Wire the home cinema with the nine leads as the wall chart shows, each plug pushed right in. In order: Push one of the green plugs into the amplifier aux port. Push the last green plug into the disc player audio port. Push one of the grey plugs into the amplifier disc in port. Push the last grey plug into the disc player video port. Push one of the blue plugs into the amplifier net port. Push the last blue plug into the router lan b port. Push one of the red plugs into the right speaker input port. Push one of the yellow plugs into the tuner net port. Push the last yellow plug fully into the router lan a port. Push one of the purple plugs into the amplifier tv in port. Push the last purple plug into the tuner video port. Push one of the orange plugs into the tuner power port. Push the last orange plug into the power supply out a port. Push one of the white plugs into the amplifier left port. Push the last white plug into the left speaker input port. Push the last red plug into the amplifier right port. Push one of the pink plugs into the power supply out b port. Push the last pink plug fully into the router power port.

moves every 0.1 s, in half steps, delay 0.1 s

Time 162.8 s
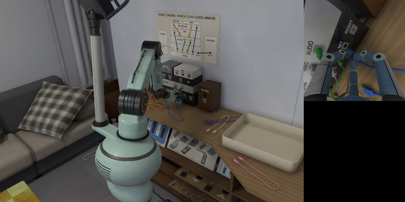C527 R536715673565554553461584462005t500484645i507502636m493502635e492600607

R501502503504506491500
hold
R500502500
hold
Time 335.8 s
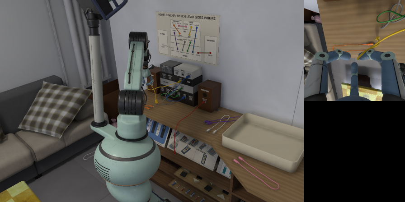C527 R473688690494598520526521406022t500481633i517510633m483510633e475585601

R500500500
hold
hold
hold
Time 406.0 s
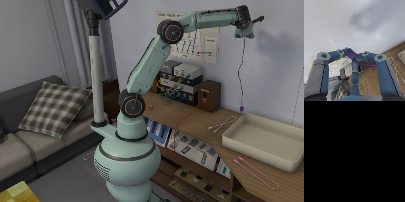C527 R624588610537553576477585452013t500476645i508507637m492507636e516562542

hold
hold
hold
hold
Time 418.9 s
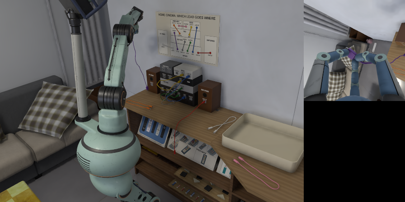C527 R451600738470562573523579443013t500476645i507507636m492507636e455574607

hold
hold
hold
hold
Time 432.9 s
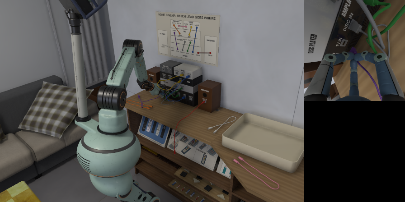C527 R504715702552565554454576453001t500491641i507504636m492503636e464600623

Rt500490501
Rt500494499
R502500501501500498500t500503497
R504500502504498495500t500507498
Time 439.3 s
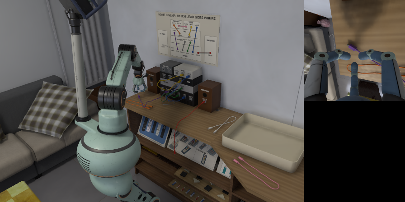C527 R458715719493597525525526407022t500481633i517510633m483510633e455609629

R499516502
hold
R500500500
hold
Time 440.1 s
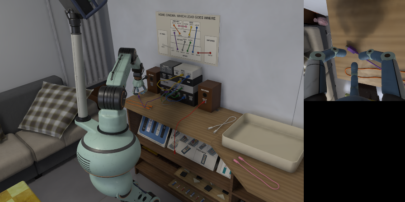C527 R457719719494597523527524407035t500461641i517510633m483510633e454613631

Rt500490502
hold
Rt500498500
Rt500500499
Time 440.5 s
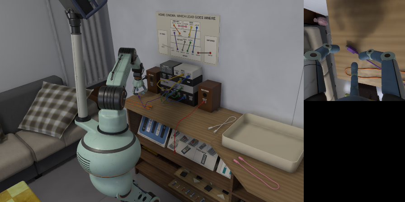C527 R457719719494597523527524407041t500453641i517510633m483510633e454613631

Rt500501499
Rt500501499
Rt500501499
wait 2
R498514506501498503500
R496528509
R499538508
R498534504500498500500
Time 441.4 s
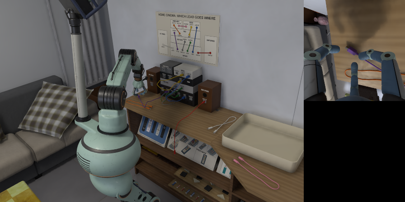C527 R457722720493597523528524407041t500453641i517510633m483510633e454617632

R499528502
R500522500
hold
hold
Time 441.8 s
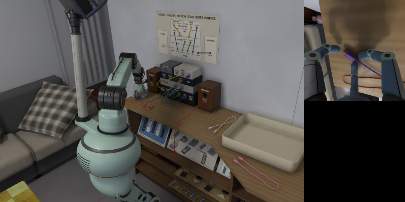C527 R457728721492597523529524407041t500453641i517510633m483510633e454622633

hold
Ri493496502m507496502
hold
Ri493496501m507496501
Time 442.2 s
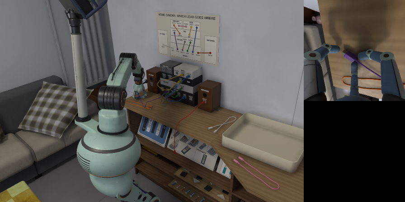C527 R457729721492597523529524407035t500453641i513508635m488507635e454622633

Ri491495498m509495498
Ri490494496m510494496
Ri490495496m510494496
Ri489496495m511496495
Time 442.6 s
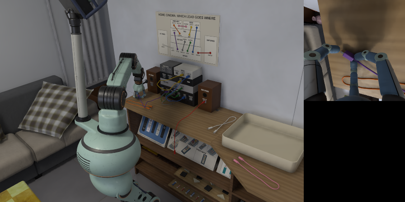C527 R457729721492597523529524407028t500453641i509503635m491503635e454622633

hold
Rt500499500i489499494
Rt500499501
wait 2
R500488500
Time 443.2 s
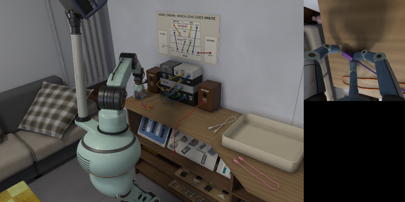C527 R457729721492597523529524407028t500451642i509501636m492501636e454622633

R499474502
R499460502
R500454500
R500458500
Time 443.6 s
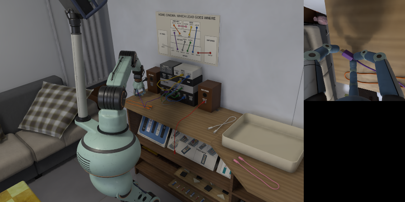C527 R457722721492597523529525407028t500451642i509501636m492501636e454618632

R500470500
R500482500
hold
hold
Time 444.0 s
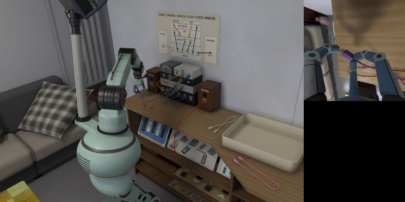C527 R457717721492597523529525407028t500452642i509501636m492501636e454614631

hold
Rt500514498
Rt500516498
Rt500516498
Rt500519497i489497493
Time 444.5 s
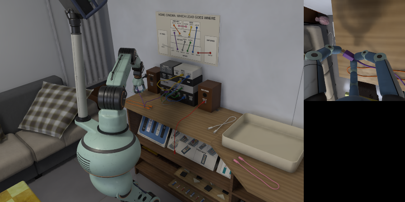C527 R457717721492597523529524407024t500458642i509504637m492504637e454614631

Rt500521496m510495493
Rt500522495i489494492m510493492
Rt500520495
hold
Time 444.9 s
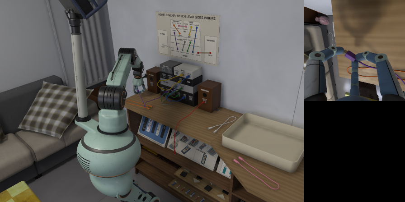C527 R457717721492597523529524407024t500463644i509507637m491507637e454614631

hold
hold
hold
hold
Rt500508501
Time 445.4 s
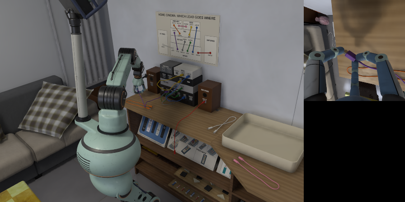C527 R457717721492597523529524407024t500463645i509508637m491507638e454614631

Rt500513501
hold
Rt500520497i489494492m511493492
Rt500524493
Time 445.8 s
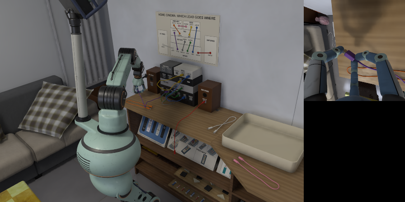C527 R457717721492597523529524407023t500462649i509506637m491505637e454614631

Rt500524492
hold
hold
hold
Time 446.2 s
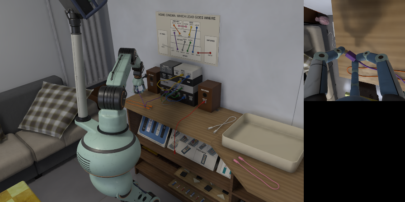C527 R457717721492597523529524407023t500465648i509508637m491508638e454614631

Rt500478500
Rt500475501
Rt500475499i489494492m511493492
Rt500476496i489500494m511499494
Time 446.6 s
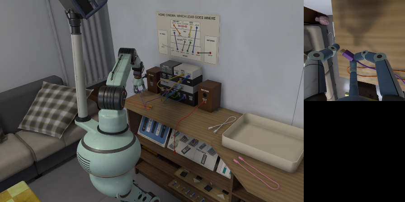C527 R457717721492597523529524407032t500445649i508502635m491501636e454614631

Rt500486499
Rt500494501
Rt500498502
Rt500495500
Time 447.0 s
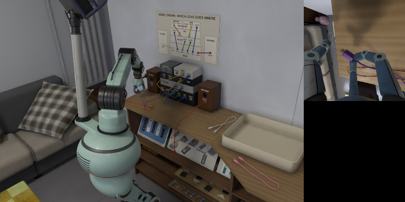C527 R457717721492597523529524407043t500429648i508502635m491501636e454614631

hold
hold
hold
R501510498
R503522499498500499500
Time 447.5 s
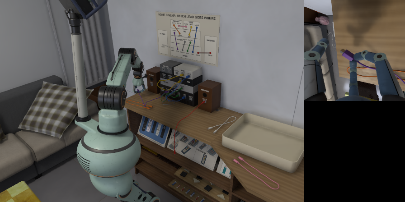C527 R457717721492597523529524407046t500424648i508502635m491501636e454614631

R503532497
R503534497498500499500
R502532494496500498500
R502528496
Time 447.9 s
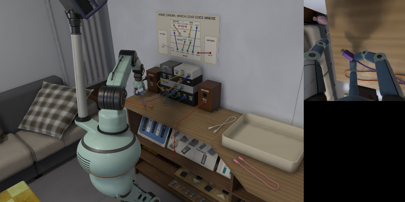C527 R457723720493597522529523407047t500423647i508502635m491501636e454618632

R501522498
R501518498498500499500
R501508498
hold
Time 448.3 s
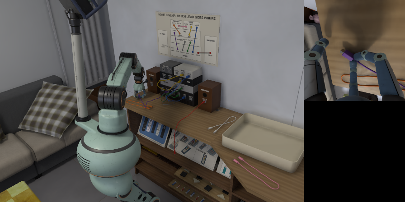C527 R458728720493598520529521407046t500423648i508502635m491501636e454622633

R500500500
hold
Rt500505499i495500497m506500497
R500492500t500511499
R500482500502500501500t500510499i495500497
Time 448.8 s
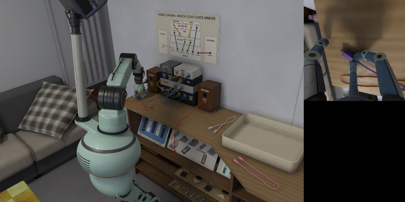C527 R458728720494598520529521407046t500425647i509502635m491501636e454622633

R499474497509500504500t500508500
R499470497517500507500t500507500i495500497
R500476496525500508500t500507500
R500484496529500509500t500507500
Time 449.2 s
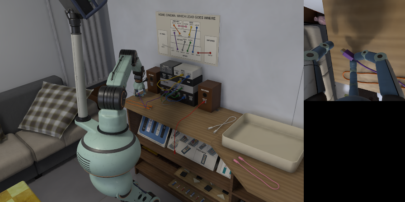C527 R457723719491596526528528408038t500437647i509503636m491502636e455615631

R500488496530500510500t500506500
R501488498530500510500t500505500
R503492497527500509500t500504500
R503494497523500507500t500503500
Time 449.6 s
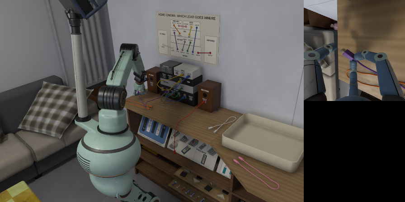C527 R457720719484586549525552418033t500446647i510503636m491502636e460605627

R500494500519500506500
R500494500517500507500
R500496500513500505500t500501500
Rt500498500
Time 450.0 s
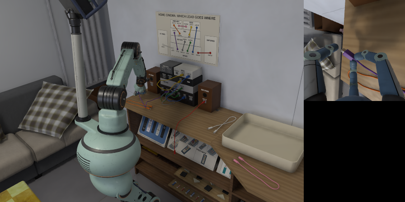C527 R457718719481578560522563426031t500448647i510503636m491502636e461603626

Rt500497500i490496492m511497492
Rt500508500i482492485m519492484
Rt500521498i476489477m525489476
Rt500523497i474490476m526490475
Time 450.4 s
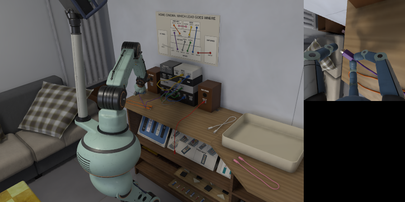C527 R457718719480577561522564427030t500448647i509501634m492500634e462603626

Rt500482499m525494477
Rt500476499
Rt500480498m524499480
Rt500496498i476495479m524502483
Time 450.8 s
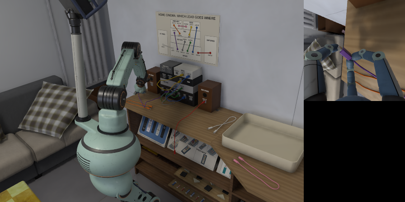C527 R457718719480577561522564427038t500440646i508496632m494491629e462604626

Rt500506499
Rt500508500m523503484
hold
hold
